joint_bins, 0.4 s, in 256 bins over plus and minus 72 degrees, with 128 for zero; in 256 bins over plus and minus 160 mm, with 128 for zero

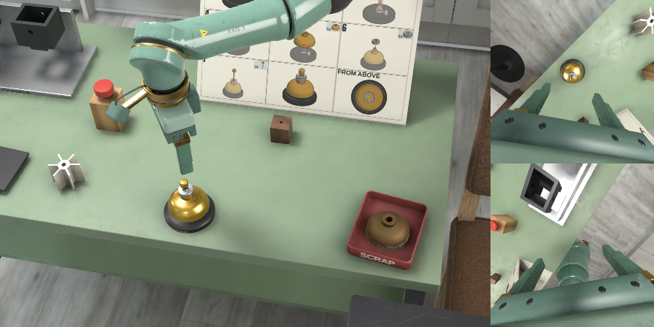R joints 108 25 -114 97 -104 83 -136, 469 -105 254, 0 0 -100, 0 -100 0, 110. L joints 58 44 -42 62 96 -116 -146, 546 439 175, 0 0 -100, -18 -98 0, 80. Torso joints 381. Base. Camera 852 1260 1114, -30 -58 -75, -85 52 -6

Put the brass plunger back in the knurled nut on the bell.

128 128 128 128 128 128 128 255 129 128 128 129 129 127 129 184 128 128 128 128
